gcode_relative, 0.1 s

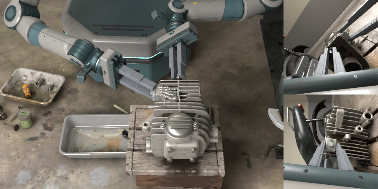R 704 158 417, 48 87 -10, -18 -1 -98, 34. L 655 232 433, 98 7 -18, -6 -77 -63, 13. Camera 1623 243 1313, -71 -9 -70, -9 100 -3

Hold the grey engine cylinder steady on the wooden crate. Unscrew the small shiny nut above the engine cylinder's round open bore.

T1 G91 G1 X0.0 Y0.0 Z0.0 A0.0 B0.0 C0.0 S23.6
T2 G91 G1 X-0.1 Y0.2 Z-0.9 A-11.5 B-0.8 C2.0 S0.0
